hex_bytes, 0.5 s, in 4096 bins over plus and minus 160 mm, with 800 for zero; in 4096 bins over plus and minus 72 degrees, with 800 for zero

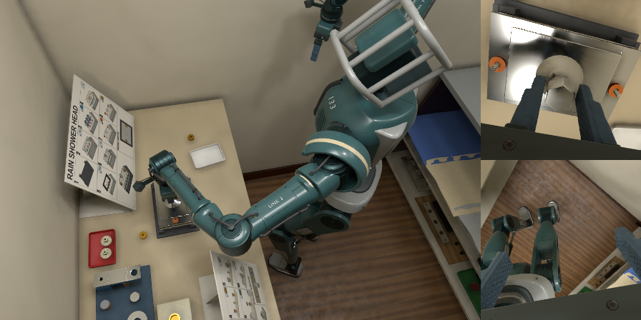R 332 848 987, 0 100 0, 46 0 89, 110. L -167 1086 516, -1 100 1, -24 -2 97, 34. Base. Camera 1195, 5 85 52, 100 -6 0

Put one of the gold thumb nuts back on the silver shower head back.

80080080080080080000080280478680E801800992800800800
